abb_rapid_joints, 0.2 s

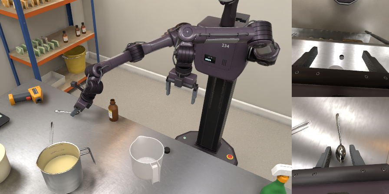R joints 70 40 -51 41 -63 -59 -50, 676 -541 918, 24 -55 -80, -92 -39 0, 44. L joints 129 -2 -113 69 -84 44 156, 512 -30 1114, 0 0 -100, 0 100 0, 110. Torso joints 705. Camera 1388 319 1804, -69 -41 -60, -52 85 1
T_ROB_R: MoveAbsJ [69.5,40.5,-51.2,41.3,-62.6,-58.9,-49.5], vmax, fine, tool0;
T_ROB_R: g_MoveTo 43.7;
T_ROB_L: MoveAbsJ [128.7,-2.4,-112.7,68.7,-83.7,44.3,155.7], vmax, fine, tool0;
T_ROB_L: g_MoveTo 110.0;
Set_torso [705.3];

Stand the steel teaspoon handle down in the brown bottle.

T_ROB_R: MoveAbsJ [69.4,40.5,-51.4,41.3,-62.3,-58.7,-49.6], vmax, fine, tool0;
